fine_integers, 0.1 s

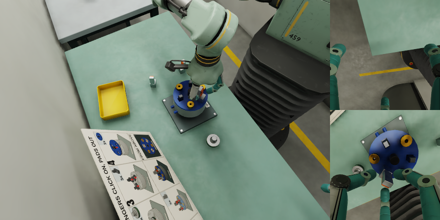R 449 -155 171, 0 0 -100, -98 -18 0, 36, tips 0 -26 146, 22 13 146, -23 13 147. L 487 304 217, 0 0 -100, 0 -100 0, 142, tips 0 82 147, 71 -41 147, -71 -41 147. Base. Camera 731 3 689, -28 -34 -90, -68 73 -6
44886,-15546,17139,24097,-20135,59,3626,0,-2620,14630,2233,1322,14642,-2270,1316,14668,48684,30401,21713,-31408,-15,25,14210,0,8201,14657,7110,-4104,14653,-7109,-4104,14653,0,0,0

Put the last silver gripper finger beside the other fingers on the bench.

44866,-15558,15824,24123,-20160,66,3631,0,-2541,14628,2180,1276,14661,-2257,1318,14673,48669,30409,21719,-31405,-16,37,14210,0,8202,14656,7110,-4104,14653,-7109,-4104,14653,9,4,1
